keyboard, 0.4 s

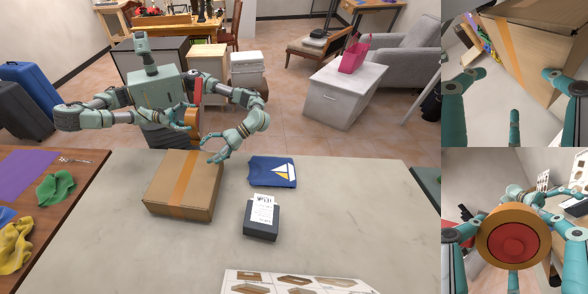R -159 524 695, 98 0 -21, -11 86 -49, 100, tips 0 -59 147, 51 27 147, -51 26 146. L -85 594 546, -84 46 -30, 43 89 15, 102, tips 0 58 147, 52 -30 147, -51 -29 147. Base. Camera 1561, -5 71 70, 100 7 0

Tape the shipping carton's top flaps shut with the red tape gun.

R> a3 r7 s12 i1 x15 L> r4 w1 l1 x11 thumb 0 -5 0 index -5 4 0 middle 7 3 0
